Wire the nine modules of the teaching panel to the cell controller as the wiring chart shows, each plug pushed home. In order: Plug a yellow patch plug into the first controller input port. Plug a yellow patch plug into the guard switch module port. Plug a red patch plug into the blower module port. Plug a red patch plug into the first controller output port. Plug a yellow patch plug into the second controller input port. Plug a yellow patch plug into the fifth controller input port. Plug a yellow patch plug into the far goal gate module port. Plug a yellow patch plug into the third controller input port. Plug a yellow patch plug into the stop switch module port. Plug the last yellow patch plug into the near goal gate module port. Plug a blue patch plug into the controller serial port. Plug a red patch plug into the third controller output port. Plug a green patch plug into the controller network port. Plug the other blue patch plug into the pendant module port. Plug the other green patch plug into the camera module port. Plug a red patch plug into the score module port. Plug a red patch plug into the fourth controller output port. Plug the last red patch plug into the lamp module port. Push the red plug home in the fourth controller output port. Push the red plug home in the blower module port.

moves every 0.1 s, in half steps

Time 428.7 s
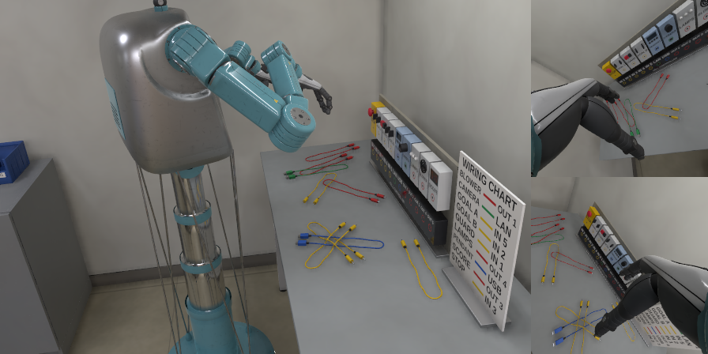C526 R524620607500600500590500543096t515488623i521606624m504606625e508602530 L495631674500600500410500457096t515512623i521394624m504394625e423603714

hold
Lm500502500
Li498500500m500519499
Li496500500m500544485
Li495500500m501556462
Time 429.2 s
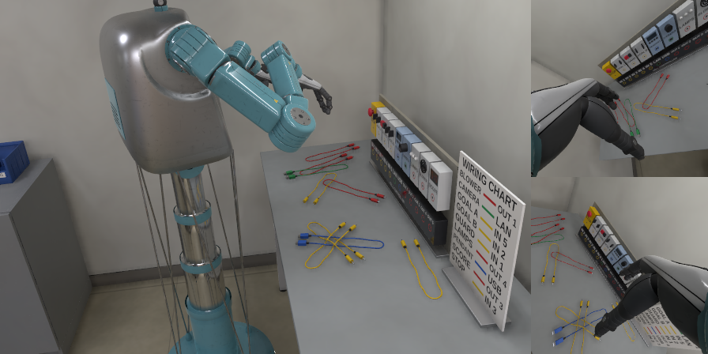C526 R524620607500600500590500543096t515488623i521606624m504606625e508602530 L495631674500600500410500457087t515512623i518395624m504426618e423603714

Lm502542456
Li498500500m502519468
hold
Lm500502493
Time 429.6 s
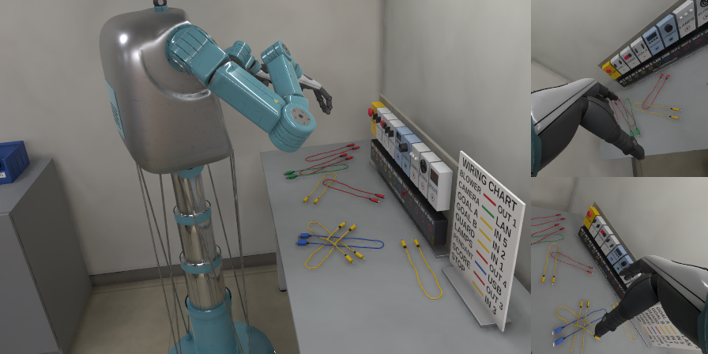C526 R524620607500600500590500543096t515488623i521606624m504606625e508602530 L495631674500600500410500457072t515512623i516395624m506456579e423603714

Lm500500495
Rm500498500
Ri498500500m500481499
Ri496500500m500456485
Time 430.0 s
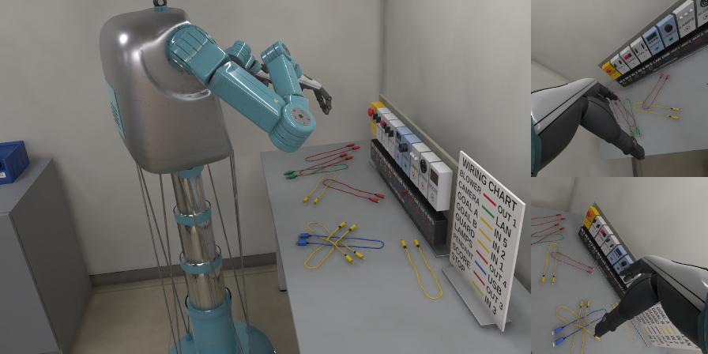C526 R524620607500600500590500543096t515488623i520606624m504595625e508602530 L495631674500600500410500457072t515512623i516395624m506456574e423603714

Ri495500500m501444462
Rm502457456
Ri498500500m502481468
hold
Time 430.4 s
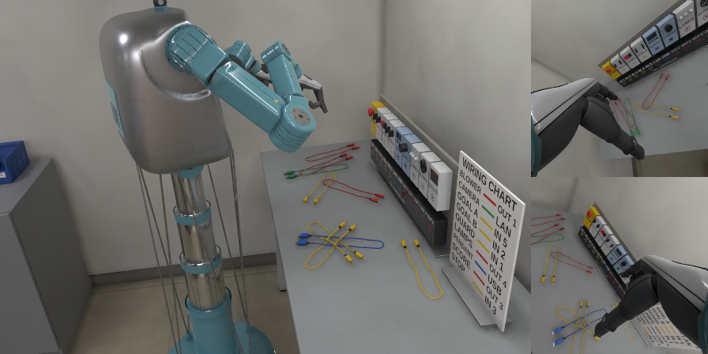C526 R524620607500600500590500543071t515488623i516604624m506544580e508602530 L495631674500600500410500457072t515512623i516395624m506456574e423603714

Rm501499493
Ri499499500m500500495
R506494494498492496500t500506501i499494501 L497492509504508498500t500494501i500506501
R514486486496482490500t500511501i500489501 L493480521510518496500t500489501i500511501
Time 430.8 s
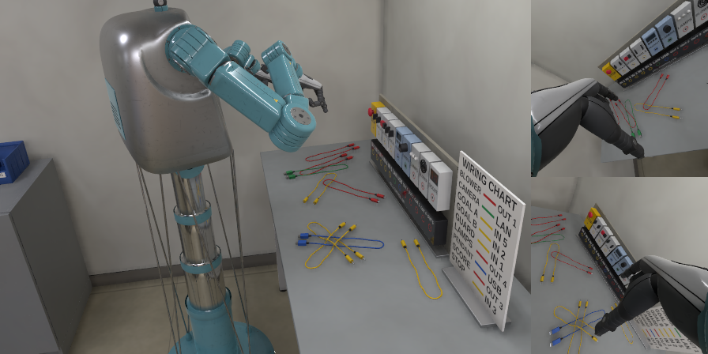C526 R525619606502600499589498546066t515491624i515601625m506544575e508602529 L495630676501600502408502461067t515509624i516398625m506456574e423602715

R519480480495474487500t500512501i500486499 L492474531513526495500t500488501i500511501
R521478478497472486500t500511499i500487493 L491472536515528495500t500489499i499512495
R519478477495472485500t500511494i500487486 L491470536515528495500t500490494i499513487
R519480477494470486500t500513486i501488485 L491470533514528494500t500488487i501514483
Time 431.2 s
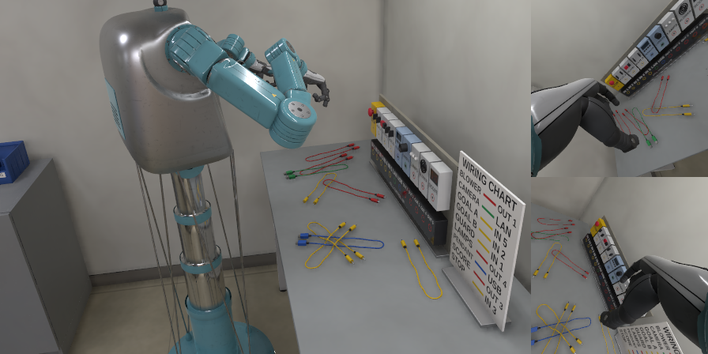C526 R529614601513599497576492564041t516507621i515582615m506544574e508595519 L493624683506599513402508481042t516494621i515417617m506456574e416595722

R521480478494470486500t500511484i501490489 L491472533513528495500t500489484i501511487
R521480478495472485500t500509487i501490495 L490472534514528497500t500490487i501510494
R521478478497472486500t501511494i501491499 L491472536515530495500t501489493i501510499
R519478477495472487500t501510498i500495500 L490472534514530494500t501490498i501505500
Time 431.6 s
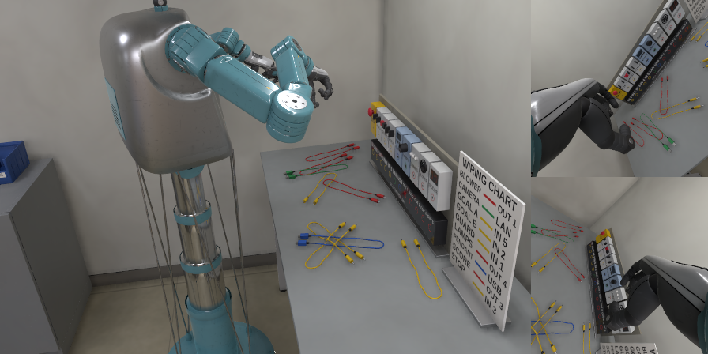C526 R534610596525597497560487579021t516520607i517570608m506544574e507588509 L491618691513597521401513504022t516480607i517430608m506456574e407587729

R519480477494472486500t502510499i501495500 L490472534514528494500t502490499i501505500
R519480477495472485500t500499499i500498499m500500499 L491472536514528494500t500501499i500502499
R522480477497472486500t500503498i501493497m500500497 L491474536513528495500t500498498i501507497m500500497
R522480477495472487500t500498500i500499500m500499500 L491472536514528497500t500502500i500502500m500501500
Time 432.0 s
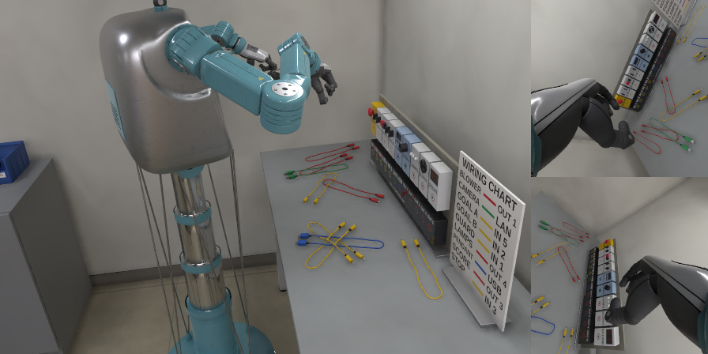C526 R539605591535594500540485590014t517525605i518565606m506544573e503579500 L490611699522594527405515526015t517476605i518435606m506456573e397577732

R521480475494472486500t500502501m500500501 L490472534515528495500t500498501m500500501
R521480475495472485500t500500501i500500501 L490474534514528494500t501497501
R522480477495472485500t500506498i501494498m500501498 L491474536514528494500t500495499i501505499m500500499
R521480475494470486500t501502500i500500501m500500501 L491472536514528494500t500498500i500500501m500499500
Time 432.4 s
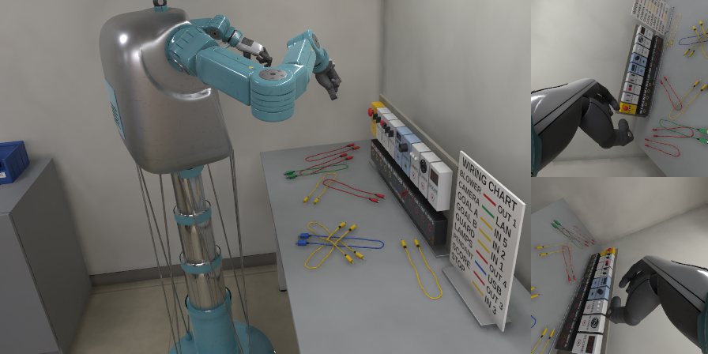C526 R544601586545589505518485597010t517528605i518563606m506544573e499569493 L488605706532589532413515547011t517472606i518436607m506457574e388568733

R522480477494470486500t500503499i500499499m500499500 L491472536514528497500t500499500i500499500m500500501
R522480477497472486500t500499501i499504501m500500502 L491472536514528497500m500500501
R522480477497472486500 L491472536514528494500
R521480475494472486500 L490472537514528494500
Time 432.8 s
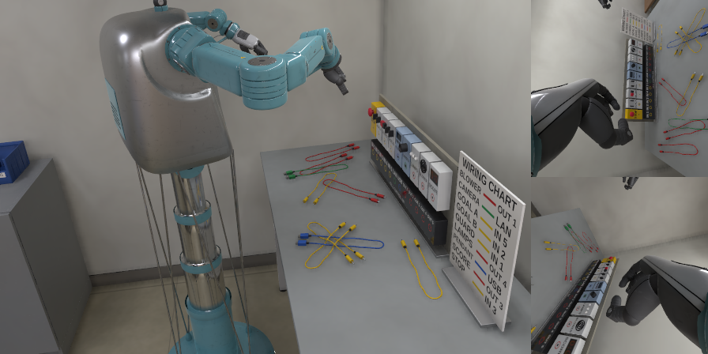C526 R549596582552584512496488599011t517528606i517566607m506544575e494561489 L486599714542584533425512566012t517472606i518434608m506456575e381561733

R521480475493472485500 L490472537515528495500
R523480475495472485500 L490474537515528495500
R523480475495470485500 L491474536515530495500
R523480475494470486500 L491474538515530495500
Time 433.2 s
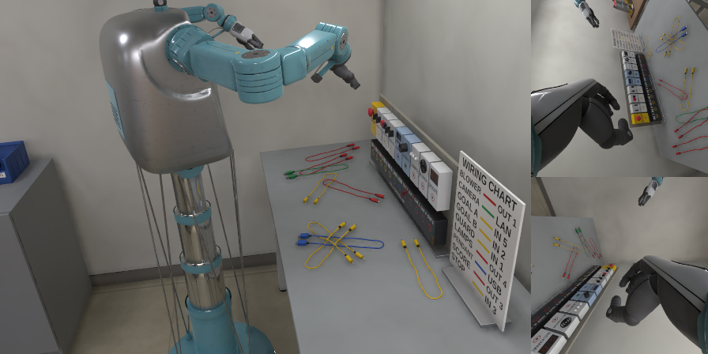C526 R554592577558579521474494596012t517528606i517566607m506544575e492558487 L485593722552579532442506581012t517472606i518434608m506456575e377557732

R522480477494472486500 L490474537515528495500
R522482477495472485500 L491474536515528495500
R515486481495478487500 L494478527511522497500
hold
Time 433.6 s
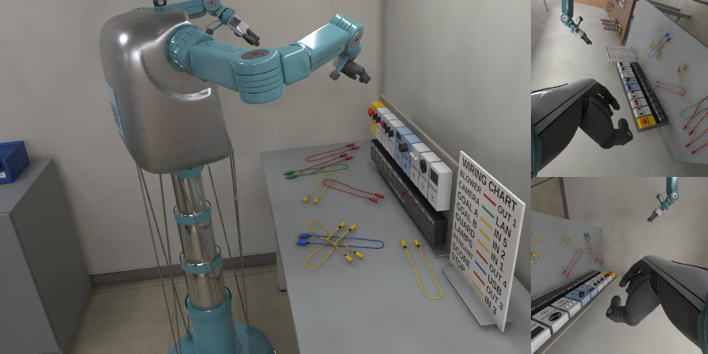C526 R558588573560574529457500590012t517528606i517566607m506544575e493557487 L483588728560575529457500590012t517472606i518434608m506456575e376556731

R501498499 L500500503501502499500
hold
hold
hold
R500504500 L500502500
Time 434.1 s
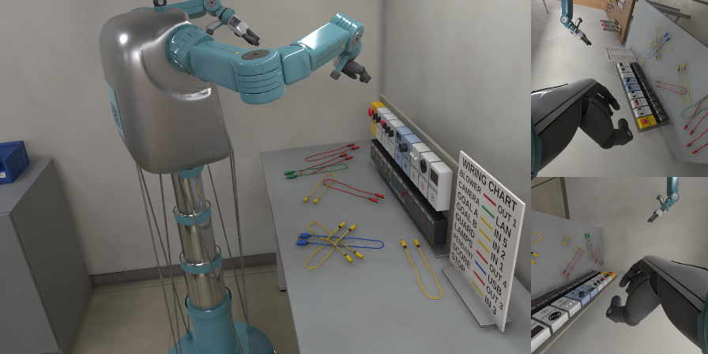C526 R558588573561574529457500590012t517528606i517566607m506544575e493558487 L483588728561574529457500590012t517472606i518434608m506456575e376556731

R500508500e500508500 L500508500e500508500
R500516500e501518501 L500516500e500516500
R500524500e501526501 L500522500e500524500
R500530500e500530500 L500528500e500530500
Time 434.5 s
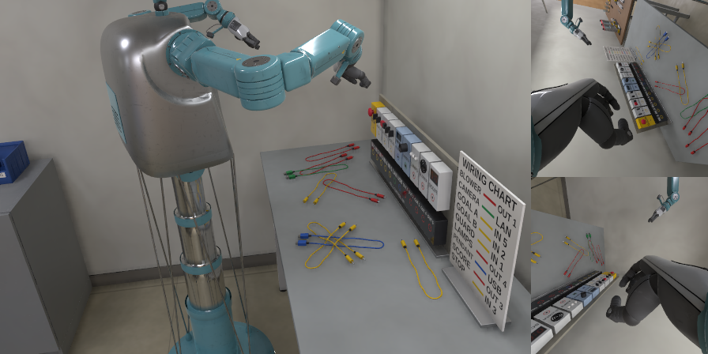C526 R558592573560574529457500590012t517528606i517566607m506544575e493561487 L483592728560574529457500590012t517472606i518434608m506456575e376559731

R500536500e500536500 L500536500e500538500
R500542500e500542500 L500544500e500542500
R500550500e500544500 L500550500e500544500
R500556500e500542500 L500556500e500544500
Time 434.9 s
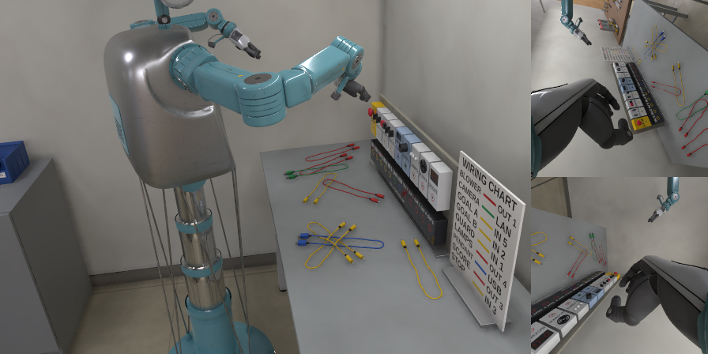C526 R558602573560574529457500590012t517528606i517566607m506544575e493569487 L483602728561574529457500590012t517472606i518434608m506456575e376567731

R500552500e500542500 L500552500e500544500
R501546501e500542500 L500548500e501544501
R500548500e501542501 L500546500e501542501
R500546500e500540500 L500546500e501540501
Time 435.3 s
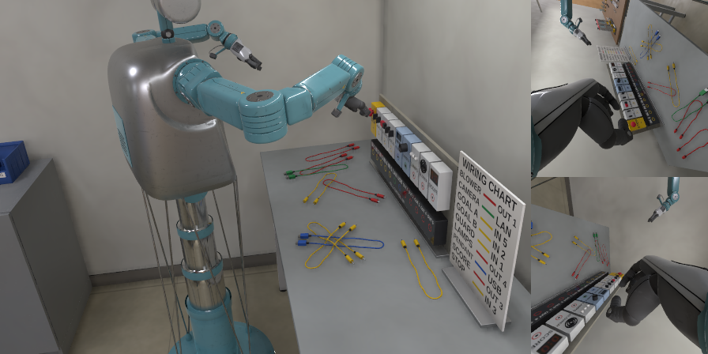C526 R558613573560574529457500590012t517528606i517566607m506544575e493579487 L483613728560574529457500590012t517472606i518434608m506456575e376577731

R500542500e500538500 L500540500e501540501
R501540499e501536501 L500540500e501540501
R500544500e500536500 L500544500e501540501
R500546500e500538500 L500548500e501540501
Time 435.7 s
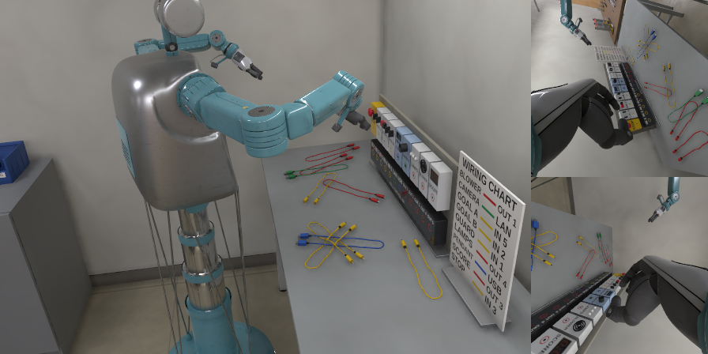C526 R558622573560574529457500590012t517528606i517566607m506544575e493587487 L483622728560574529457500590012t517472606i518434608m506456575e376586732

R500546500e501538501 L500546500e501540501
R500546500e500538500 L500546500e501540501
R500548500e501536501 L500548500e501540501
R500544500e501534501 L501544501e501538501
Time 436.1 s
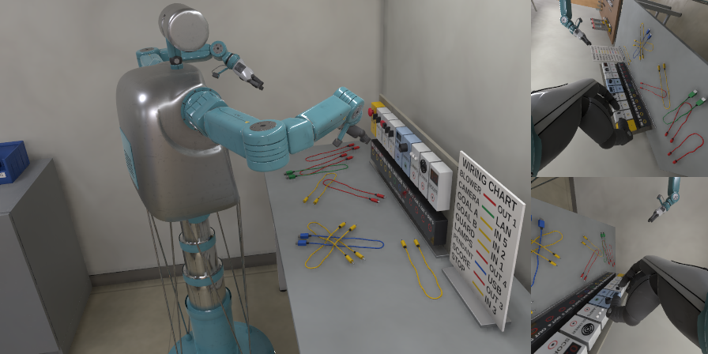C526 R558632573560574529457500590012t517528606i517566607m506544575e493595487 L483632728560574529457500590012t517472606i518434608m506456575e376594732

R500542500e501530501 L501540501e501534501
R500538500e501528501 L500540500499500501500e501530501
R500536500e501524501 L500536500e501528499
R500532500e501524501 L500532500e500526500
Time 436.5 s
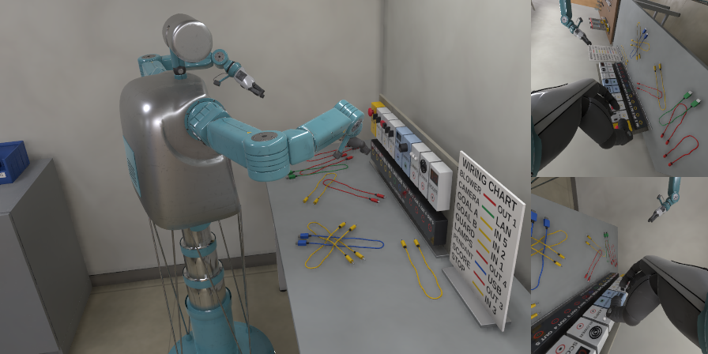C526 R558640573561574529457500590012t517528606i517566607m506544575e493601487 L484640729560575528457500590012t517472606i518434608m506456575e376601732

R500532500e501524501 L500530500e500526500
R500530500e501522501 L500530500e500526500
R500530500e501522501 L500530500e501526499
R500534500e501526501 L500536500e501526499
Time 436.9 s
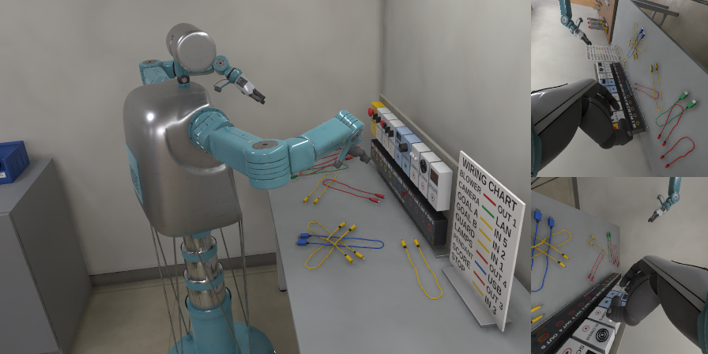C526 R558647573561574529457500590012t517528606i517566607m506544575e493605487 L484647728560575528457500590012t517472606i518434608m506456575e376606732

R500542500e501528501 L500542500e501530499
R500542500e501528501 L500542500e501532499
R500538500e501528501 L500536500e501530499
R500538500e501528501 L500538500e501528499
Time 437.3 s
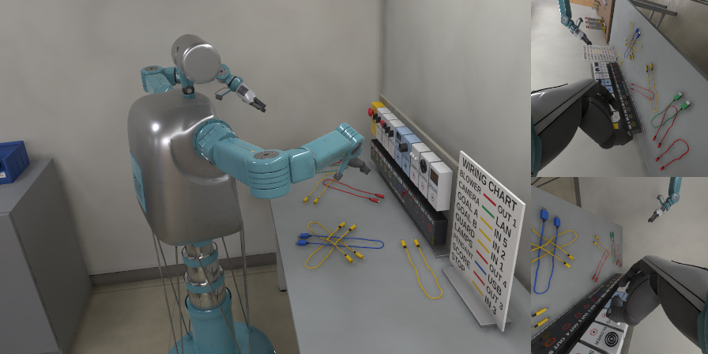C526 R558656573561574529457500590012t517528606i517566607m506544575e493612487 L484655728560575528457500590012t517472606i518434608m506456575e376613732

R500538500e501528501 L500540500e501528499
R500536500e501528501 L500536500e501528499
R500532500e501526501 L500532500e501526499
R500532500e501526501 L500534500e501526499
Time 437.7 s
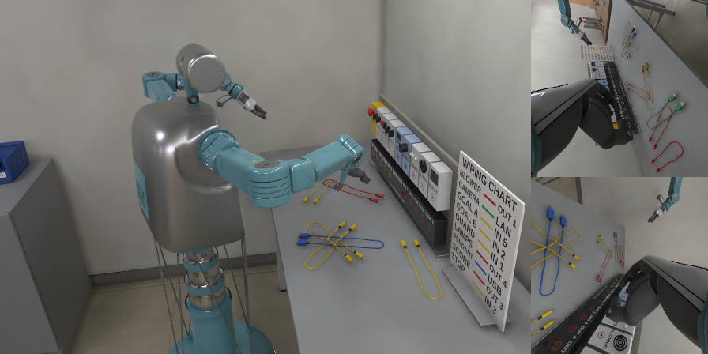C526 R558663573561574529457500590012t517528606i517566607m506544575e493617487 L484663728560575528457500590012t517472606i518434608m506456575e376619731

R500532500e500526503 L500532500e501526499
R500536500e500530503 L500534500e500528497
R500534500e499534501 L500534500e500532497
R500528500e499534501 L500528500e500532497
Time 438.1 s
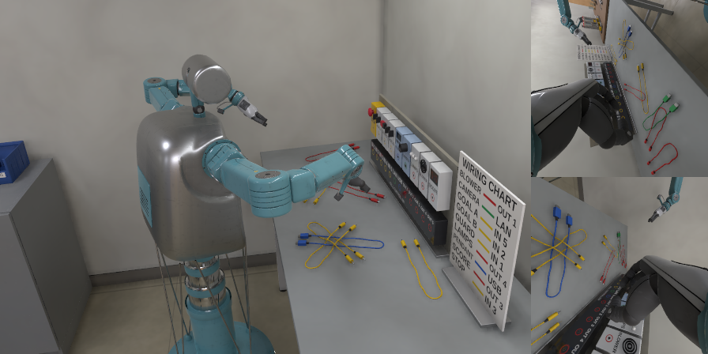C526 R558670573561574529457500590012t517528606i517566607m506544575e492624488 L484670729560575529457500590012t517472606i518434608m506456575e376625731

R499520499e499526501 L499520499e499524499
R499512499e499516499 L499512499e499516499
Re500508500 L497506500501500499500
L500504500
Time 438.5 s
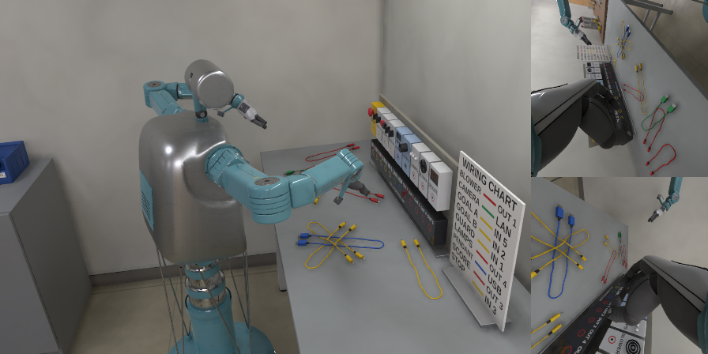C526 R558672573561574529457500590012t517528606i517566607m506544575e492628488 L483672728561574529457500590012t517472606i518434608m506456575e376628730

hold
hold
hold
hold
L503500497501502501500
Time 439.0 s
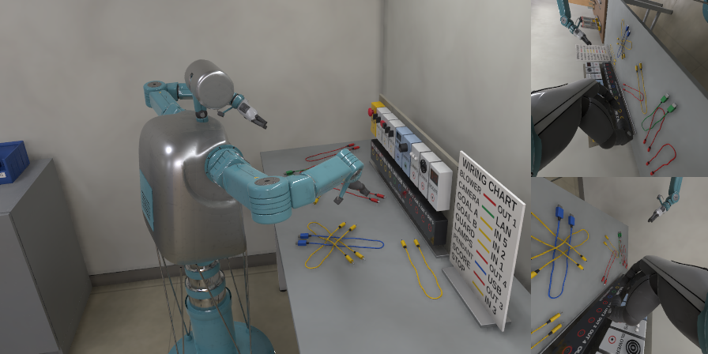C526 R558672573561574529457500590012t517528606i517566607m506544575e492628488 L483672728561574529457500590012t517472606i518434608m506456575e376629731

L507500490501506501500
L512500481501510501500
L516500477501512501500e519510512
L519498471503514503500e524512515
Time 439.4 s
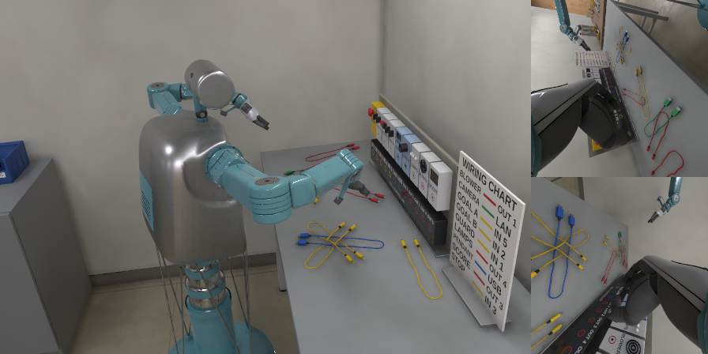C526 R558672573561574529457500590012t517528606i517566607m506544575e492628488 L486672724562575525464498593012t517472606i518434608m506456575e379631732

L520498467503516503500e530524518
L522496466501516501500e530536518
L519496468500514500500e529540513
L516496474501512499500e526542514
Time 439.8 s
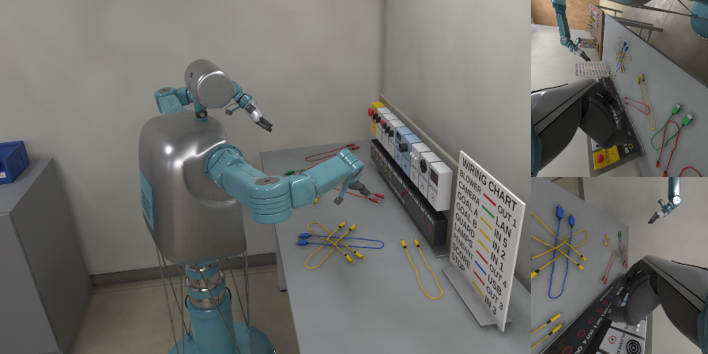C526 R558672573560574529457500590012t517528606i517566607m506544575e492628488 L490671717564575520474497597012t517472606i518434608m506456575e385637736

Re500502500 L512496481500508497500e523550508
L508494491500504497500e520558505
L500498503499500499500e511562500
L496496513498494496500e501562493
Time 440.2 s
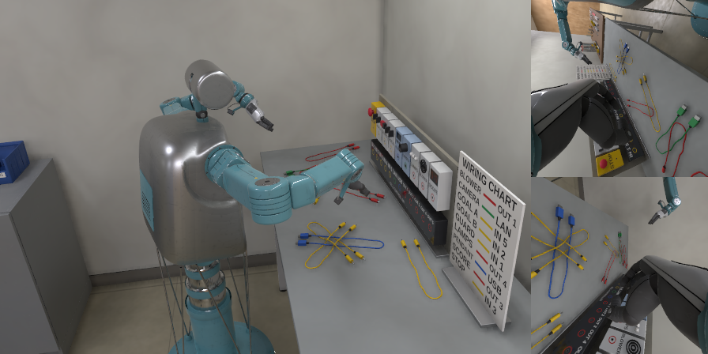C526 R558672573561574529457500590012t517528606i517566607m506544575e492628488 L492670716565574518476497597012t517472606i518434608m506456575e389649737

L491500521497488497500e494556489
L484502529499486499500e491550486
L480504533497484500500e487544485
L477506536497484500500e483538483
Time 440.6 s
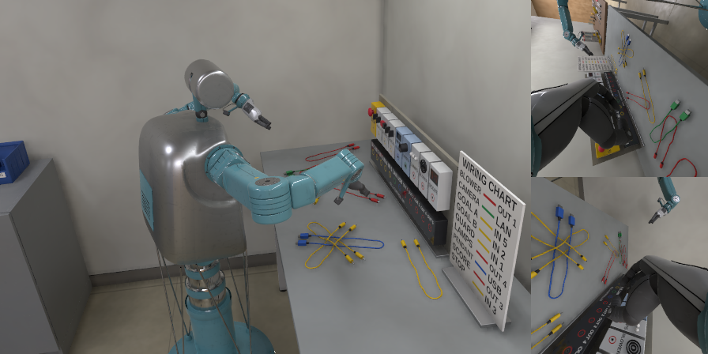C526 R558672573560574529457500590012t517528606i517566607m506544575e492628488 L488671722564573523466500594012t517472606i518434608m506456575e387660734

L477506533499484501500
L479506527499486501500
L484506520500490503500
L489504514500492503500
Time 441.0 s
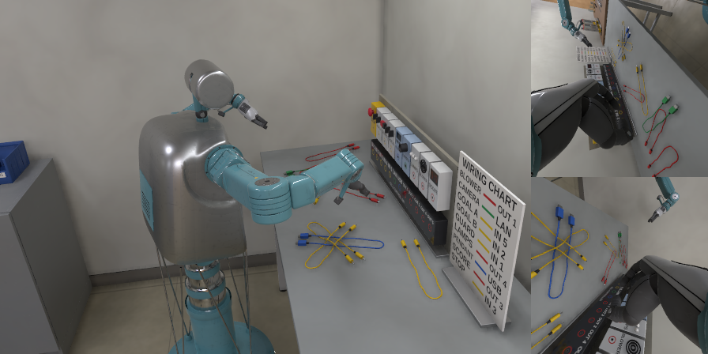C526 R558672573561574529457500590012t517528606i517566607m506544575e492628488 L484672728561574528458500591012t517472606i518434608m506456575e385666731

L496502507500496500500
hold
hold
hold
R499500501500498500500
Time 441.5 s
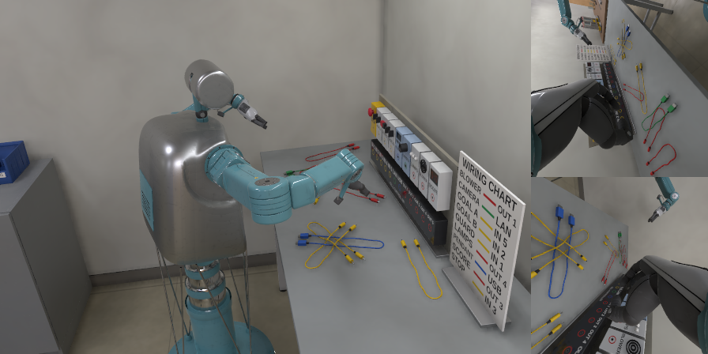C526 R558672573560574529457500590012t517528606i517566607m506544575e492628488 L483672728561574529457500590012t517472606i518434608m506456575e384667731

R497500509500496500500
R495500517497494500500
R492500526497490500500e521512507
R489498531497486500500e526512511
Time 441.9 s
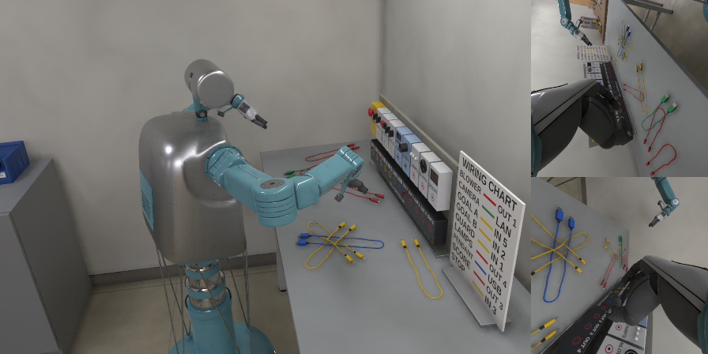C526 R556672577559575531452501588012t517528606i517566607m506544575e495630488 L484672728561574529457500590012t517472606i518434608m506456575e384667731

R487498534499484499500e530524512 Le496494502
R487498537499484499500e530534512 L500500500
R487494534499484499500e531542513
R489496529500488500500
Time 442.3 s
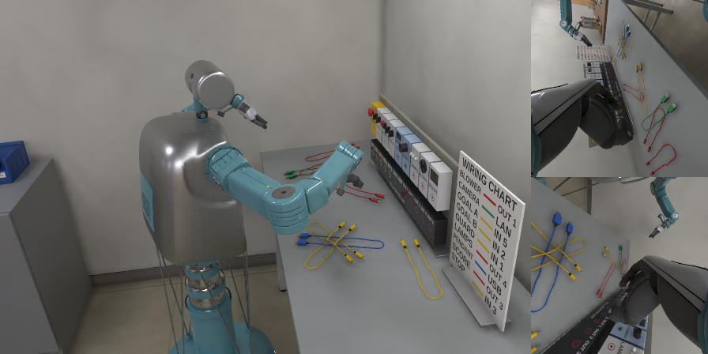C526 R553671585555575537442503581012t517528606i517566607m506544575e501637491 L483672728561574529457500590012t517472606i518434608m506456575e384666731

R495494520501492499500e520556511 Le499496499
R499496510503496500500e514562511
R503498497503502500500e504560510
R508498486503508500500e496562507
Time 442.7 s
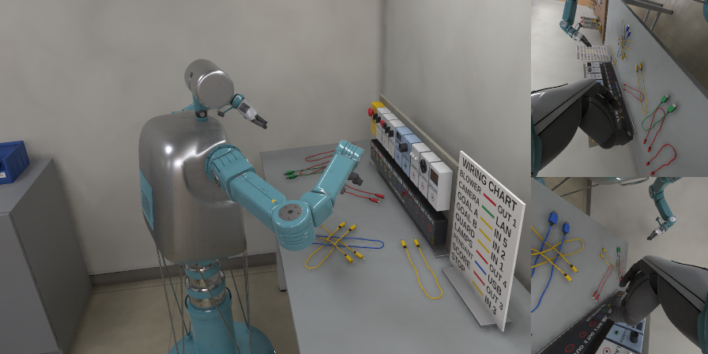C526 R553671586555574539441502581012t517528606i517566607m506544575e504649493 L484672728561574529457500590012t517472606i518434608m506456575e384666731

R511500477503512500500e487556502
R513502469503514500500e483550500
R513504463500516500500
R512506462499516501500
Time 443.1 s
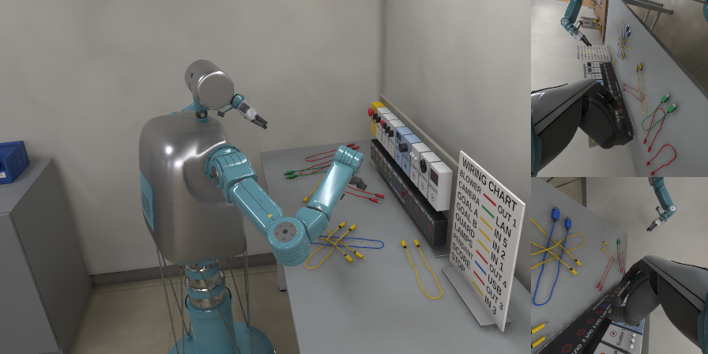C526 R556671578559573534450500587012t517528606i517566607m506544575e501661493 L483672728561574529457500590012t517472606i518434608m506456575e384666731

R509506464500516503500
R508506472500512503500
R505504480499508501500
hold
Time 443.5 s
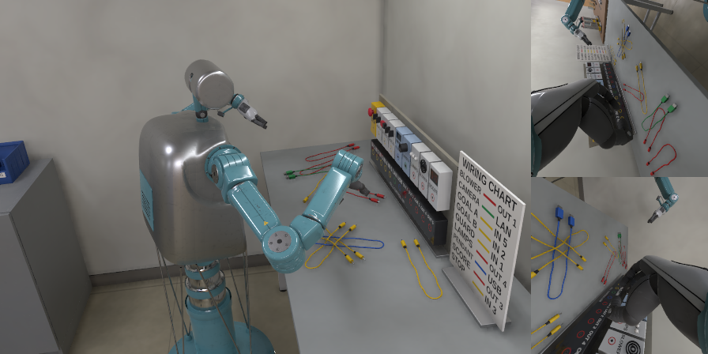C526 R558672573560574529457500590012t517528606i517566607m506544575e497666494 L483672728561574529457500590012t517472606i518434608m506456575e384666731

hold
R500500500
B501504495
B505513482
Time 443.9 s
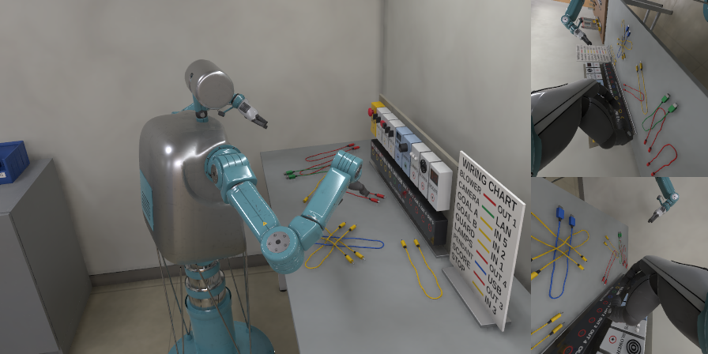C526 R557672572561574528458500591012t517528606i517566607m506544575e497666494 L485672728561574528458500591012t517472606i518434608m506456575e384666732

B511526466
B516537452
B520545441
B522549436
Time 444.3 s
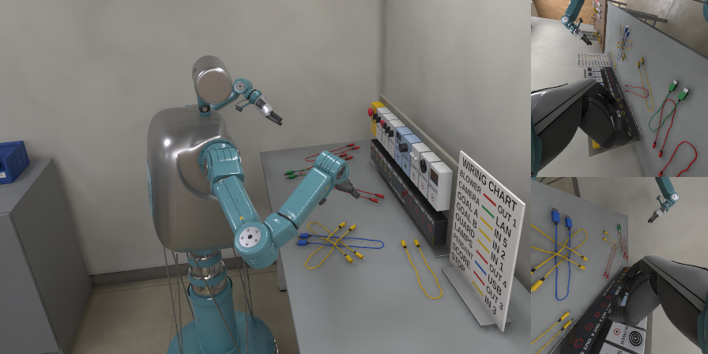C526 R550672570564574518473500596012t517528606i517566607m506544575e481666501 L504672736565574518473500596012t517472606i518434608m506456575e402666752

B522549435
B520545440
B516537450
B512527463
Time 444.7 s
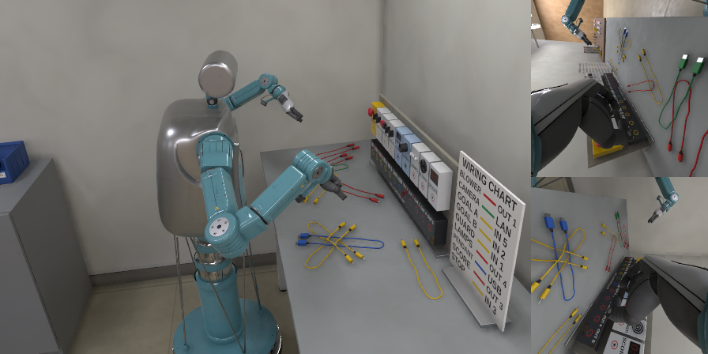C526 R543672569567574507489500599012t517528606i517566607m506544575e461666513 L525673741567574507490501599012t517472606i518434608m506456575e430666775

B507515479
hold
hold
hold
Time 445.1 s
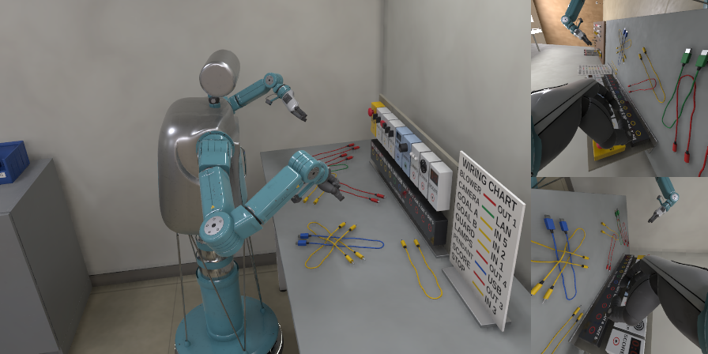C526 R542672568567574506492500600012t517528606i517566607m506544575e458666516 L528672740567574505492500600012t517472606i518434608m506456575e436666778

hold
hold
hold
hold
R506506500500508500500
